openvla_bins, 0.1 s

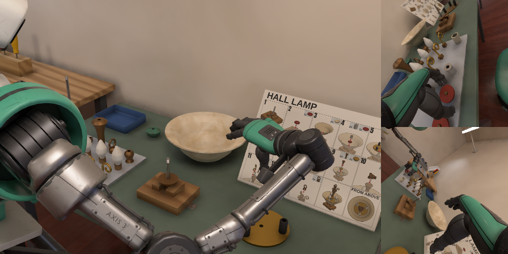R 133 60 974, -11 45 89, -61 -73 29, 96, tips 15 -12 123, 21 106 124, 4 106 125, -13 107 122, -28 104 102. L -491 119 1369, -1 88 47, -100 2 -6, 60, tips 15 -9 124, 24 -84 125, 6 -85 125, -10 -40 66, -21 -39 59. Base. Camera 1504, 1 -88 -47

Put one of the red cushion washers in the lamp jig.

128 128 128 128 128 128 255 128 128 128 128 128 128 128 128 128 128 128 128 128 128 128 128 128 128 128 128 128 144 128 124 128 128 132 128 128 131 128 128 128 128 128 128 128 128 128 128
